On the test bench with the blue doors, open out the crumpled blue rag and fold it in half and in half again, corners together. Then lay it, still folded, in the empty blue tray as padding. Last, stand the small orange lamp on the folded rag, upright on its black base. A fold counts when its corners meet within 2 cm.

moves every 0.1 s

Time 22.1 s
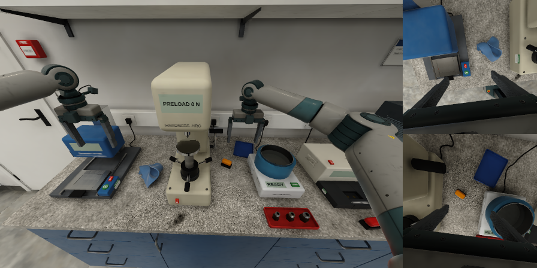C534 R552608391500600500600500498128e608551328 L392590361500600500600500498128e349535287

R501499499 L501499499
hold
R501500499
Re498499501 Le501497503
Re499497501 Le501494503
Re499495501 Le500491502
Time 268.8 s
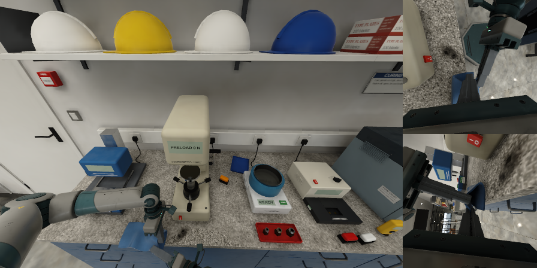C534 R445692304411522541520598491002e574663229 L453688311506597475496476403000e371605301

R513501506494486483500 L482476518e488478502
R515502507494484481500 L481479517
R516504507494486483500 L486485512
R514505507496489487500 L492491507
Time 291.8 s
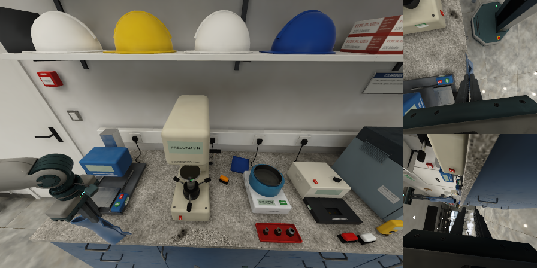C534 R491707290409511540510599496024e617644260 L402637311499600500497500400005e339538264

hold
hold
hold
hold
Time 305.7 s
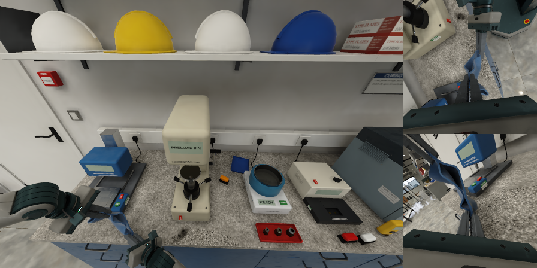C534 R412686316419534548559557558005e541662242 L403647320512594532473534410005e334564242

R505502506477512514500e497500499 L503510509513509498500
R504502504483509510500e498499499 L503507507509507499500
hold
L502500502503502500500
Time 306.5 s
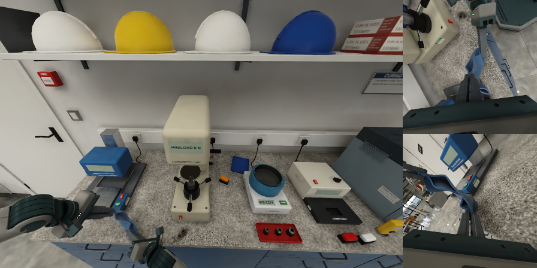C534 R414687318421535550555576534005e541662242 L404650323518589543465546419005e335574234

hold
hold
hold
R501498499
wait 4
Le501508495
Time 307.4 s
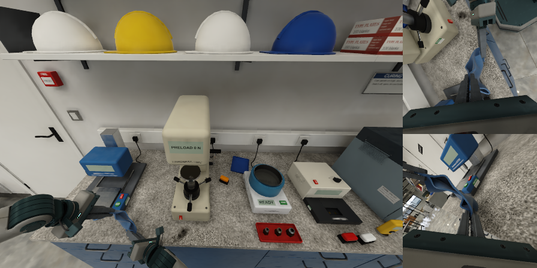C534 R414687318421535550555576534005e541662242 L404650323518589543465546419005e335574234

Le503517492
R501499499 Le505524490
Le507530488
Le508533487
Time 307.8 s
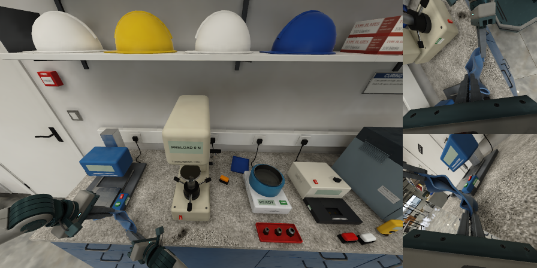C534 R414687318421535550555576534005e541662242 L404650323518589543465546419005e336579232

Le510535487
R502500496496501503500 L507503503501499499500e510534494
R504503491490503507500 L514510510503497499500e512536506
R507505486484504510500 L521517516504495499500e515543514
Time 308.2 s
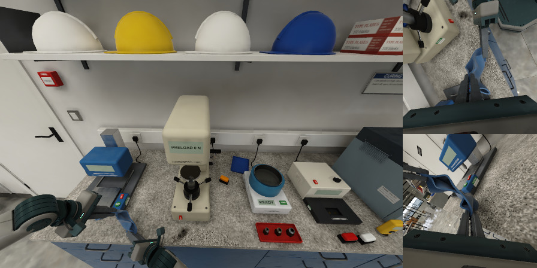C534 R414687317420535549553580529005e541662241 L406652325518588544467547418005e339590230

R508507483480505512500 L526521521505494499500e520553517
R508507483479506513500 L529522522505493498500e527560516
R507507483479506513500 L530523522505493498500e532562514
R506508485481505512500 L529523519505493498500
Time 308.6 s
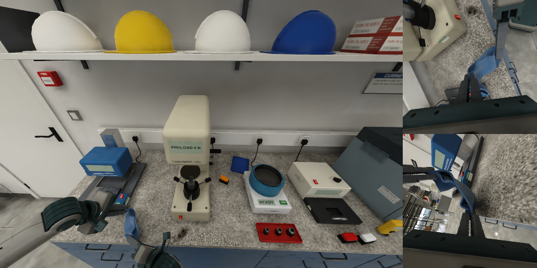C534 R416690312418535546543590507005e543663235 L414660332516586549474552418005e346607235

R506508488485504509500 L527523516504494499500
R505508490489503507500 L525523514504495499500
R504508491491502505500 L523524512503496499500
R503508493493502504500 L522524511503496499500
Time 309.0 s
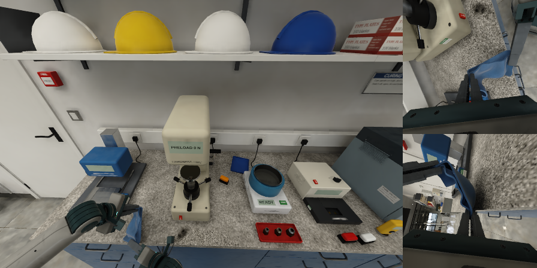C534 R417693309417535544536593494005e544663233 L421668337514584553479555419005e356622238

R503508494493502504500 L521524510503496499500
R503508494493502504500 L521524510503496500500
R503509494493502504500 L521523510503496500500
R503508495494502504500 L518519509503497500500
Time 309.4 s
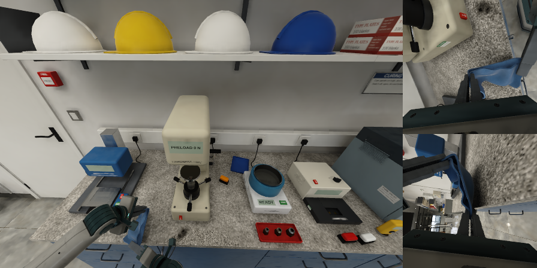C534 R418695308417534544532594488005e545663232 L427675339512583554482556419005e364632239

L512511506
L506504504
hold
hold
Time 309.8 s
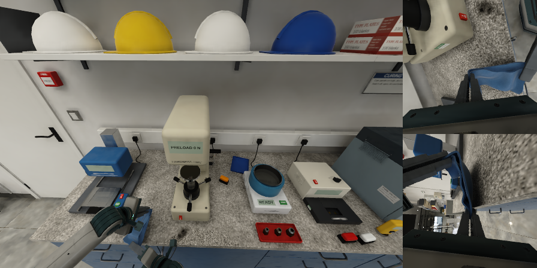C534 R418696308417533544530594485005e545663232 L429678340512583555483556419006e368636239

hold
R501501496
L501498502501499500500
L501503502493499501500
L502507502484499503500e511506537
L503510502477499505500
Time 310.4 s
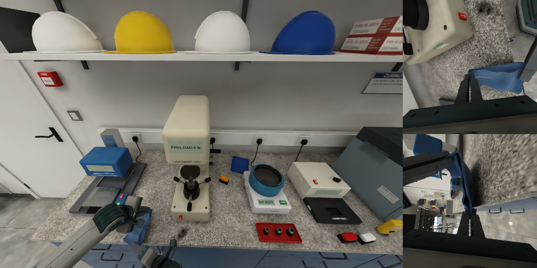C534 R418696308417533544530594485005e545663232 L429679341511585552483553417005e369637244

L504511501474500506500
L504512500472500506500
L503512499471500506500
L504512498471500506500e520492564
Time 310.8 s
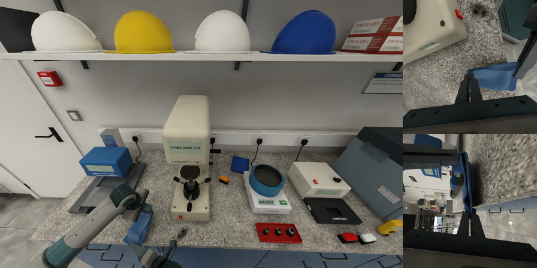C534 R418696307417534544530594484005e545663231 L430684341505597523481523405005e376638261

L504511499471500506500e515483566
L503511499471500506500e512476567
L502509500472499506500e513475561
L502505500480499504500e511482544
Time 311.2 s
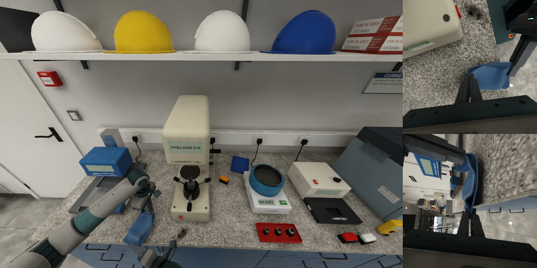C534 R418696307417534544530594484005e545663231 L431689341498600491481491402005e380633281

Le507489525
L501499498496500501500
L500499498
hold
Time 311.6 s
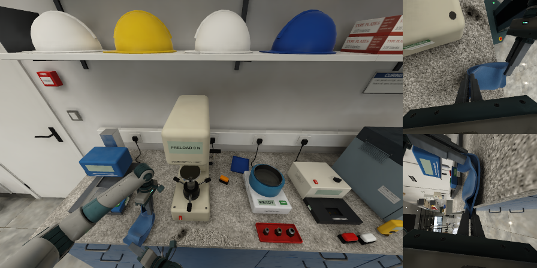C534 R418696307417534544530594484005e545663231 L432689341496598482481482403005e381630287

hold
L501499500499500500500
R501499499499500500515
hold
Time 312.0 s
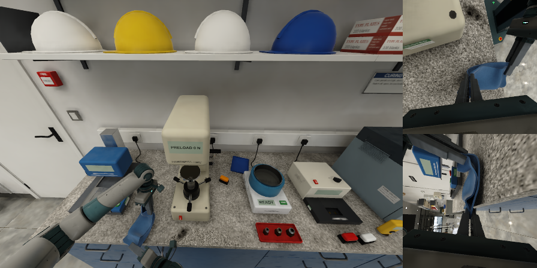C534 R418696307417534544530594484008e545663231 L431689341496598481481481404005e382630287

hold
R500499499
hold
hold
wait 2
